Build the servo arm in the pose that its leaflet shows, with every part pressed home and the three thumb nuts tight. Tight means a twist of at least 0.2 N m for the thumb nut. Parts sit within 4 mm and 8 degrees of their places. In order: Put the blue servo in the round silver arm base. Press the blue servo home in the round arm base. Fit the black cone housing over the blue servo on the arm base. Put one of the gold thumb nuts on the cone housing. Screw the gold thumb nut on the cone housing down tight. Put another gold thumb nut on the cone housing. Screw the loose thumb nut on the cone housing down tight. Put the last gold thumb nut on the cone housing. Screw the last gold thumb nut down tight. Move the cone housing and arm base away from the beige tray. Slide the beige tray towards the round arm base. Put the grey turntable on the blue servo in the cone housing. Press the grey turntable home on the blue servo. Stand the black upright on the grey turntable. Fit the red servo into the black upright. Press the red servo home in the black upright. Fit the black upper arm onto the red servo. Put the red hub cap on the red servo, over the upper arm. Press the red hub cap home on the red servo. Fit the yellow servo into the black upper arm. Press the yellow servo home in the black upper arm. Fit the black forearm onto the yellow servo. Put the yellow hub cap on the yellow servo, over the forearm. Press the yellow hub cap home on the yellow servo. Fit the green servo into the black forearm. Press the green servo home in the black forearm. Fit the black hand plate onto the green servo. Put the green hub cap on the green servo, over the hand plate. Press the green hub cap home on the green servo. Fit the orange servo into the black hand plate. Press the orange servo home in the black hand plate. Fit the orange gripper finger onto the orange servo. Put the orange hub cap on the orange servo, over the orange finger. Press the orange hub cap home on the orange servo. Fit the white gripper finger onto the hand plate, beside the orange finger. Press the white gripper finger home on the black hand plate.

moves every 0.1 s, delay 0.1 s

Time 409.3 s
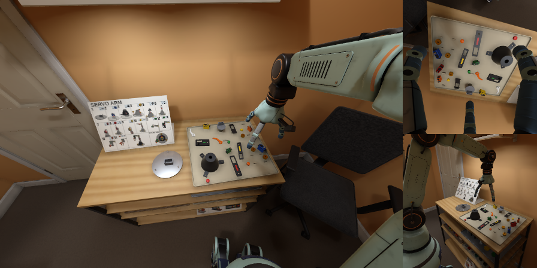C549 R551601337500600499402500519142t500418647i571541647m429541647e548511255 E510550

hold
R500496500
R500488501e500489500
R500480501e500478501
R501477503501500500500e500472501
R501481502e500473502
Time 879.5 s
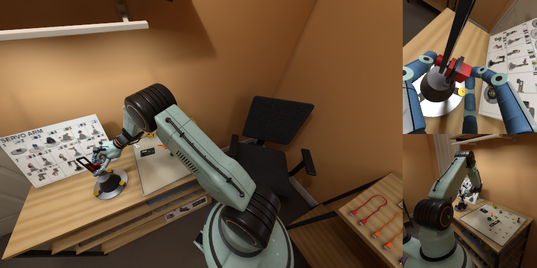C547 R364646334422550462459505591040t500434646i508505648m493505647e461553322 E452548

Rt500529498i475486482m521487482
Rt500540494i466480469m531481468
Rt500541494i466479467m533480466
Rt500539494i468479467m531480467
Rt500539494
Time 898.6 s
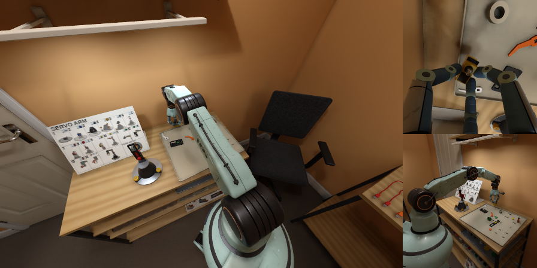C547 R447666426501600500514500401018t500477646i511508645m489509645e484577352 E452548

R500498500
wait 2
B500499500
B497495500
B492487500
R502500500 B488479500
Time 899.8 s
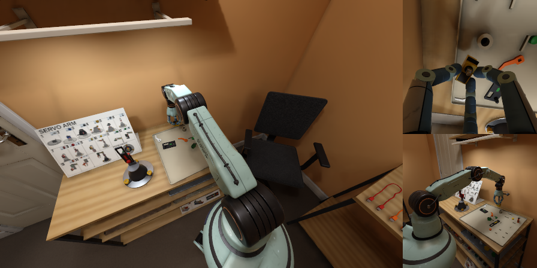C548 R447665426501600500514500401018t500476646i511508645m489508645e483577352 E452548

hold
hold
hold
hold
hold
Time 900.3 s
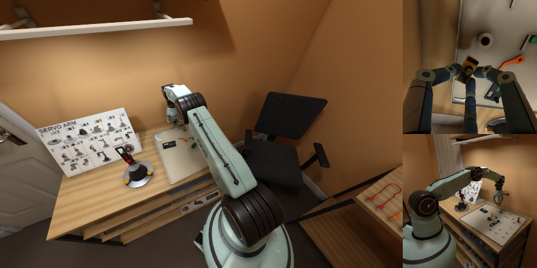C547 R447665426501600500514500401018t500476646i511508645m489508645e483577352 E452548

R502496496
R504492490
R508484482
R511478473
R514472467
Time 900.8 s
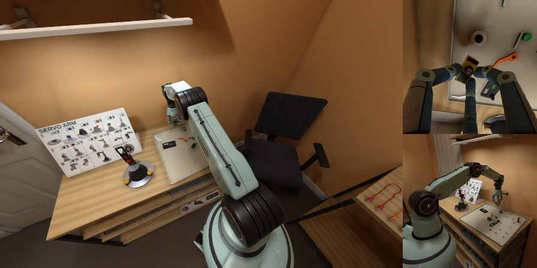C547 R449662422501600500514500401018t500476647i511508645m489508645e485567349 E452548

R515469464
R516468463
R516468462
R516467462
R515468462
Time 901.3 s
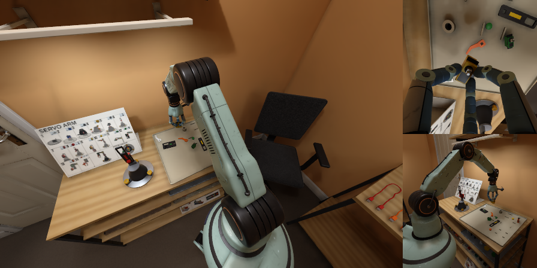C547 R458645402501600501514501401018t500476647i511508645m488508645e490539334 E452548

R515469463
R516469463
R515472463499499498500
R513478465498498496500
R511488469497496493500
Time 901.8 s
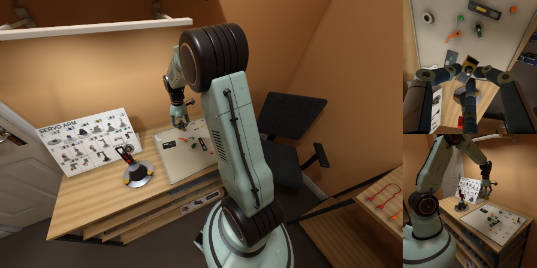C547 R466629382501600501514501401018t500476647i511508645m488508645e499521315 E452548

R509499474497495490500
R507508477497494487500
R506513479497493486500
R505514481498492485500
R506513482499491485500
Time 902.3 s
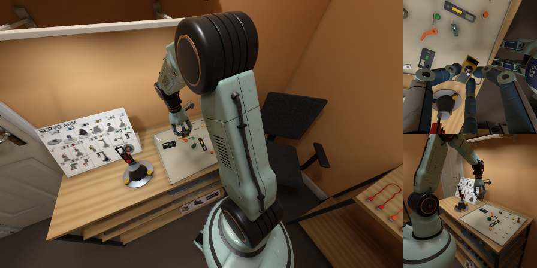C547 R472629367520598497523493403018t500476647i511508645m488508645e498518309 E452548

R506510484500491485500
R506508487500491485500
R505507488501491485500
R505506490503490486500
R504504492504490487500i498495498m504493497
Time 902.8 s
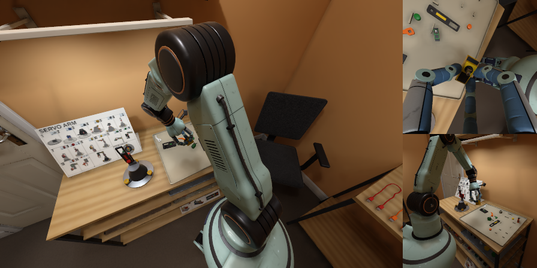C547 R476634359547588503536484408018t500476647i511508645m488508645e490521309 E452548

R503503493504490487500
R501501495505489487500
R499500496506489488500
R497500497506489489500
R496499498507489489500
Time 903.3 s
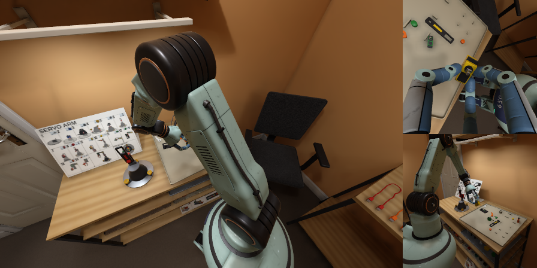C547 R478635356564573522550482415018t500476647i511508645m488508645e482523307 E452548

R495497499507488490500
R493497499507487491500
R490497499508487491500
R488496499509487492500
R486496499509486493500
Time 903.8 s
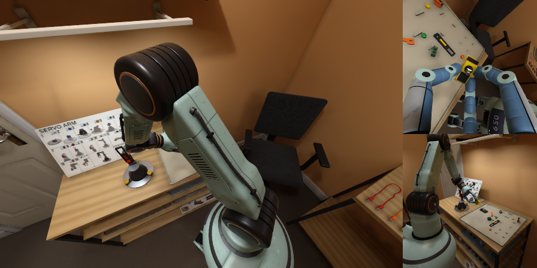C547 R474633357568556547565482426018t500476647i511508645m488508645e475526303 E452548

R484496498509486494500
R483496497509486495500
R481496497509486496500
R479495496508486496500
R478496495508485497500
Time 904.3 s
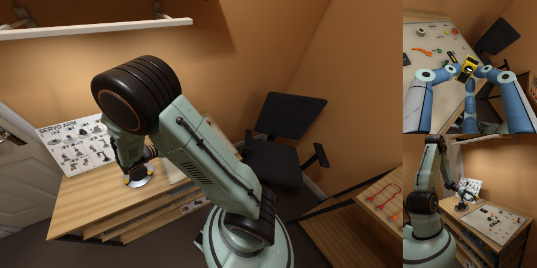C547 R465630356558538572581485443018t500476647i511508645m488508645e468529298 E452548

R477496493508485498500
R475496492508484498500
R474497490508484499500
R473497488508484500500
R473497486507484500500
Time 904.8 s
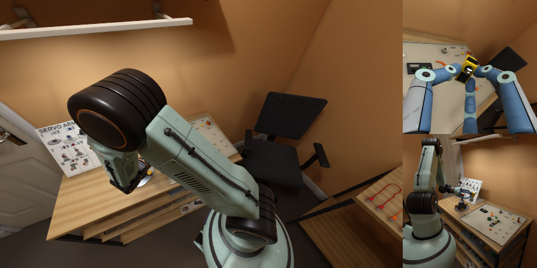C547 R451627353535524590594488467018t500476647i511508645m488508645e463532291 E452548

R473498485507484501500
R473498483506484501500
R472499481505483501500
R473499479505483502500
R474499477505483503500
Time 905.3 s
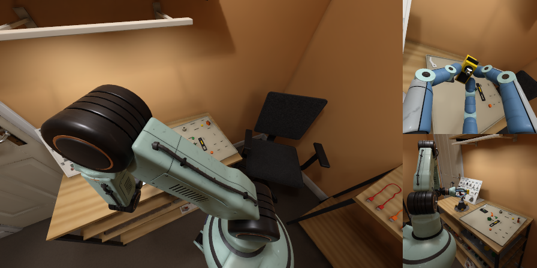C547 R435625345505513599600492496018t500476647i511508645m488508645e458535284 E452548

R473500475504482503500
R474500474504483503500
R476500472503483503500
R477501471502483503500
R477502477502485503500
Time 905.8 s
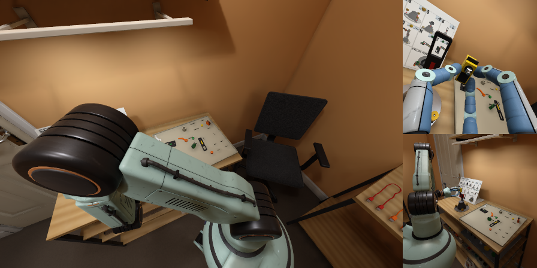C547 R419625331473505596596496527018t500476647i511508645m488508645e455537276 E452548

R478501486502487503500
R482500497501491502500
R487500506500495501500
R492500508
R496500507500499500500
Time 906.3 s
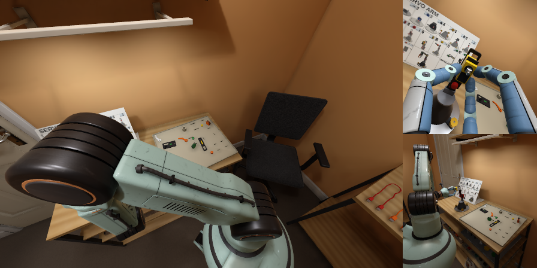C547 R408625325454501589589500546018t500476647i511508645m488508645e453539275 E452548

hold
hold
R500500500
hold
R500501500501500500500
R501501503503500501500
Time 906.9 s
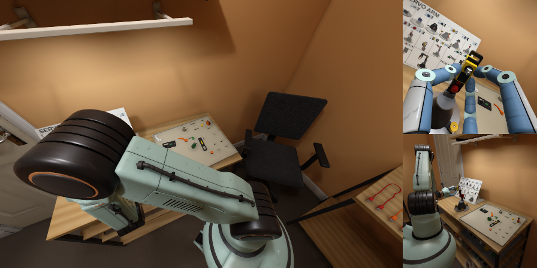C547 R407625327454501589589500546018t500476647i511508645m488508645e453540277 E452548

R502502505504500502500
R502501507504500502500
R502501507504500502500
R501501504
hold
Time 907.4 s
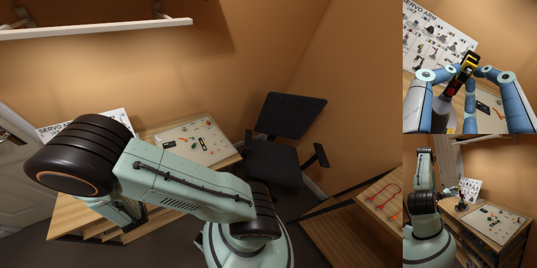C547 R408626329454494588589499546018t500476647i511508645m488508645e450544279 E452548

hold
hold
R500500501499501500500
R500499502498501500500
R499499503498500500500
hold
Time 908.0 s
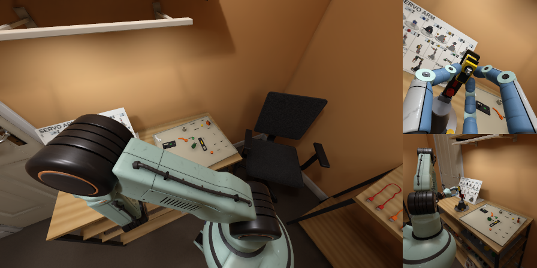C547 R408626330454495589589500546018t500476647i511508645m488508645e450544279 E452548

R499500502
R499500502
R499500502
R499500502
R499500503
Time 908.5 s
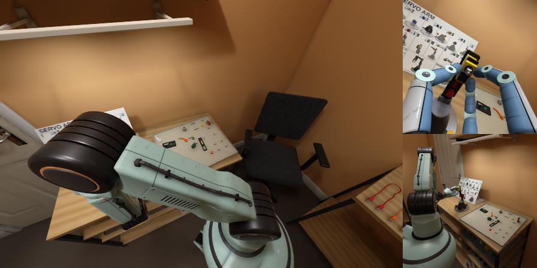C547 R407626331454496589589500546018t500476647i511508645m488508645e450543280 E452548

R498500505i495496497m505496497
R498500505
R498500505
R500500499
hold
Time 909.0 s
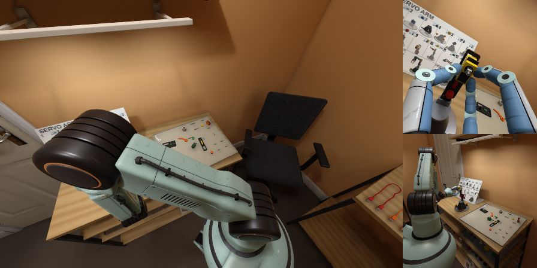C547 R406626333454496589589500546018t500476647i511508645m489508645e450543282 E452548

hold
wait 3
R500500500
R501500499
R501500497499499500500
R502500496
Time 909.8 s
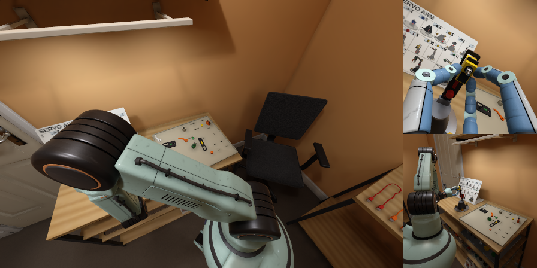C547 R407626332454496589589500546018t500476647i511508645m489508645e450543281 E452548

R502500496499500500500
R501500497499500500500
hold
hold
hold
